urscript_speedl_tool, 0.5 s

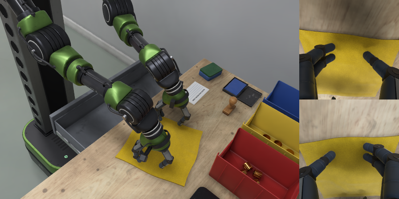R 78 762 463, 0 100 0, -93 0 38, 55, tips 0 -36 145, 12 35 147, -12 35 147. L 150 762 641, 0 100 0, 93 0 -38, 55, tips 0 37 145, 12 -36 147, -12 -35 147. Camera 1706, 7 72 69, 100 -10 0

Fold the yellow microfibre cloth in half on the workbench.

speedl(in_tool([-0.010, -0.007, 0.031, -0.01, 0.00, 0.00]), a=5) # right
rq_move(144) # right
set_thumb([0.000, 0.000, 0.000]) # right
set_index([0.000, 0.000, 0.000]) # right
set_middle([0.000, 0.000, 0.000]) # right
speedl(in_tool([0.002, 0.008, 0.028, 0.00, 0.00, 0.00]), a=5) # left
rq_move(143) # left
set_thumb([0.000, 0.000, 0.000]) # left
set_index([0.000, 0.000, 0.000]) # left
set_middle([0.000, 0.000, 0.000]) # left
